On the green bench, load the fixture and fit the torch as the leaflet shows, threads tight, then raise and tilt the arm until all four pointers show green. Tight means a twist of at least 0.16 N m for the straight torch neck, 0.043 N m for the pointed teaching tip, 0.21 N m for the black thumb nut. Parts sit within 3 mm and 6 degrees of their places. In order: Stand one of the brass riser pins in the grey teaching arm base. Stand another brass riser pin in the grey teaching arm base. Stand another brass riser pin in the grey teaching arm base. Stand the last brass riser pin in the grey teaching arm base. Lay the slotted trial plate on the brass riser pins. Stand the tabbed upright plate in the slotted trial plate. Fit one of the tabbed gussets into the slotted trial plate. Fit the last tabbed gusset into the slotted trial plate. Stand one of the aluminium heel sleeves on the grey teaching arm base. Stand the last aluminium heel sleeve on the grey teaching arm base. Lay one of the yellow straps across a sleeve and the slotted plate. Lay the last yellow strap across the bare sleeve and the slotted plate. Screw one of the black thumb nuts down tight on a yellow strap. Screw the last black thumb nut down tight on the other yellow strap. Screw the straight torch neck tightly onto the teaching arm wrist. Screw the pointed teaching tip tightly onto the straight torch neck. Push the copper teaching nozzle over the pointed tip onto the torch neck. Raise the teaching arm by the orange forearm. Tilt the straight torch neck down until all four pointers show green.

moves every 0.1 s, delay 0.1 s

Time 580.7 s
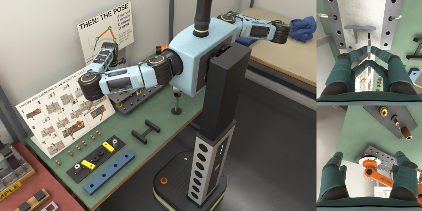C545 R577734621451587506488500401112t519434631i519566631m481566631r481434631e647675555 L440741538500600499574500433000t519507630i519492631m481495630r481505630e432679462

L501522499
hold
L500503498
hold
hold
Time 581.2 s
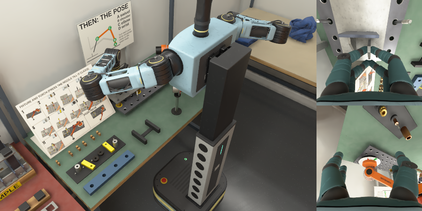C545 R577734621451587506488500401112t519434631i519566631m481566631r481434631e647675555 L441750539500600500574500433000t519507630i519492631m481495630r481505630e432682464

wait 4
L501499498
hold
Lt500477487i500536473
hold
hold
L501500499
L503502501501500501500
L504503502501500502500
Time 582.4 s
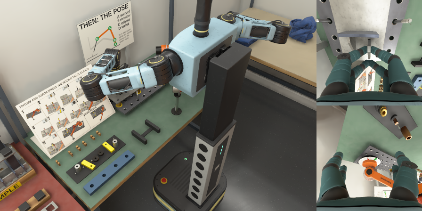C545 R577734621451587506488500401112t519434631i519566631m481566631r481434631e647675555 L441750539500600500574500433000t519507630i519492631m481495630r481505630e432682464

L505503503501501503500
L505503503501501504500
L505503502
hold
L502502500
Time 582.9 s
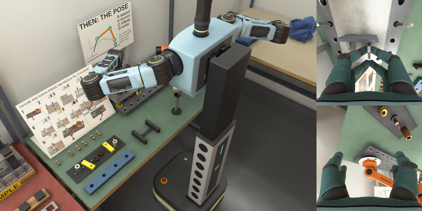C545 R577734621451587506488500401112t519434631i519566631m481566631r481434631e647675555 L442752540496600501573504432000t519507630i519492631m481495630r481505630e432683465

L501503499
L500505499
L500506499
L500507499
L500506498
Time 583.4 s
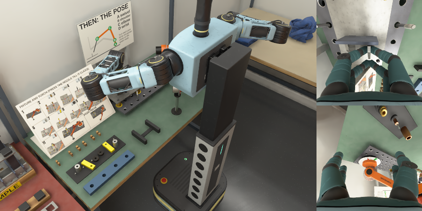C545 R577734621450587506488500401112t519434631i519566631m481566631r481434631e647675555 L443753540496600501573504432000t519507630i519492631m481495630r481505630e432684466

hold
L500499499
L500499498
hold
hold
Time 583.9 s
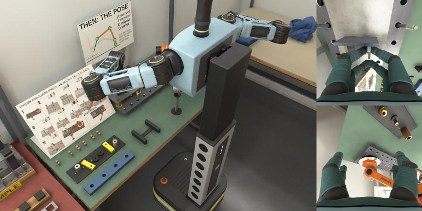C545 R577734621450587506488500401112t519434631i519566631m481566631r481434631e647675555 L443754541496600501573504432000t519507630i519492631m481495630r481505630e432684466

hold
hold
Lt500480489i500532477m500528480r500472480
Lt500491496i500515492m500513493r500487493
Lt500501500i500499500m500499500r500501500
L500498498t500503500i500497500m500497500r500503500
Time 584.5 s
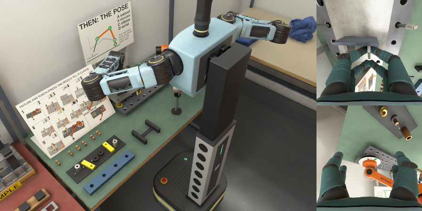C545 R577734621450587506488500401112t519434631i519566631m481566631r481434631e647675555 L443754540496600501573504432000t519508630i519491631m481495630r481505630e432684466

L499485496500500501500t500505500i500496500m500496500r500504500
L497472492t500506500i500495500m500493500r500507500
L488472474500502501500t500506501i500495500m500493501
L479481454499504501500t500503501i500497500r500506501
L472492439499506501500
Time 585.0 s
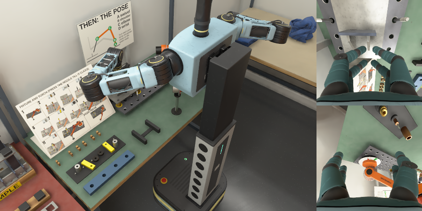C545 R577734621450587506488500401112t519434631i519566631m481566631r481434631e647675555 L440747536494600501572505431014t519515631i519485631m481487631r481513630e432681462

L469497433498506502500m500498500
L469500431498506502500
L469500432498506502500
L469500432498506502500
L469500432498506502500
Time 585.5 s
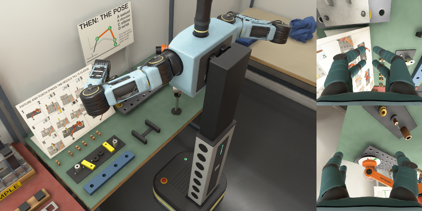C545 R577734620450587506488500401112t519434631i519566631m481566631r481434631e647675555 L427746508492600501566506425015t519516631i519485631m481485631r481515631e439674436

L470500432498506502500
L471500431497507502500
L475500430497508502500e534483467
L482500430497509503500
L501502434496512504500
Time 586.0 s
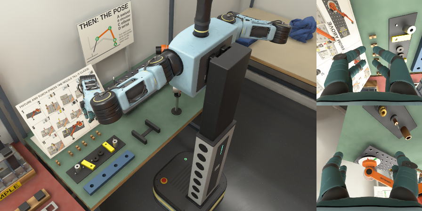C545 R577734620450587506488500401112t519434631i519566631m481566631r481434631e647675555 L415746479489599499557505418015t519516631i519485631m481485631r481515631e453665418

L521503442495515504500
L545504462494516504500
L560505481494516504500e537482486
L561513496495514503500
L552521502496511502500
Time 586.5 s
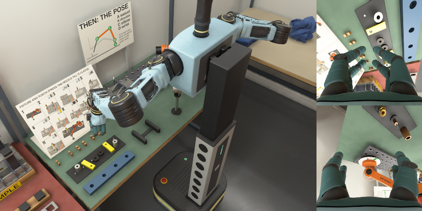C545 R577734620450587506488500401112t519434631i519566631m481566631r481434631e647675555 L428748460482598495538502408015t519516631i519485631m481485631r481515631e471656407

L534528502
L517528501499503500500
L506520501
L501511500
hold
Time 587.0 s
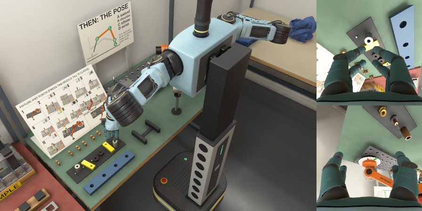C545 R577734620451587506488500401112t519434631i519566631m481566631r481434631e647675555 L439758461480598494531500405015t519516631i519485631m481485631r481515631e471656408

hold
hold
hold
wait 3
L499500502
hold
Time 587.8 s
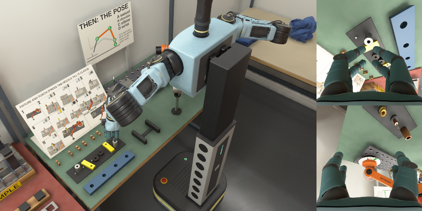C545 R577734620450587506488500401112t519434631i519566631m481566631r481434631e647675555 L439758461480598494531500405015t519516631i519485631m481485631r481515631e470656408

hold
hold
hold
L500511500t500506500i500494500m500494500r500506500
L500523501t500510500i500490500m500490500r500511500
L500531501r500510500
